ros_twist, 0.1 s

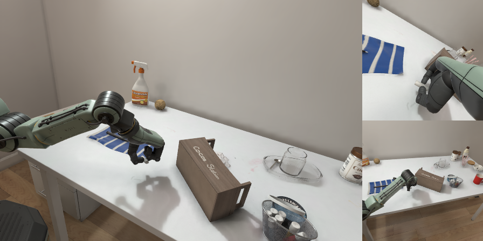R 734 -226 54, 0 -1 -100, 97 25 0, 1, tips 23 41 128, 24 68 132, 8 54 76, -13 52 67. Camera 619 -789 510, 33 83 -44, 94 -31 12

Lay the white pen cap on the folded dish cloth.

twist: {linear: {x: 0.007, y: 0.199, z: -0.001}, angular: {x: 0.03, y: -0.07, z: 0.67}}
gripper: {position: 0.000}
thumb: {thumb_x: 0.000, thumb_y: 0.000, thumb_z: 0.000}
index: {index_x: 0.000, index_y: 0.000, index_z: 0.000}
middle: {middle_x: 0.000, middle_y: 0.000, middle_z: 0.000}
ring: {ring_x: 0.000, ring_y: 0.000, ring_z: 0.000}
